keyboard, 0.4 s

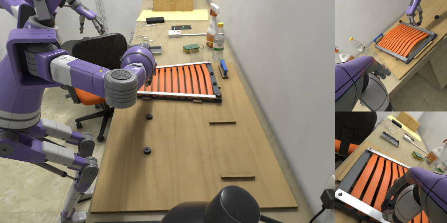R -110 611 1034, -1 100 0, 19 0 98, 18, tips 15 30 124, 24 63 125, 6 63 125, -10 43 55. L -432 495 1380, 0 100 1, -98 -1 21, 96, tips 15 12 123, 21 -106 124, 4 -106 125, -13 -107 122. Base. Camera 1479, -2 61 79, 100 3 0

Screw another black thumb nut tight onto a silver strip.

R> x15 B -83 9 3.8
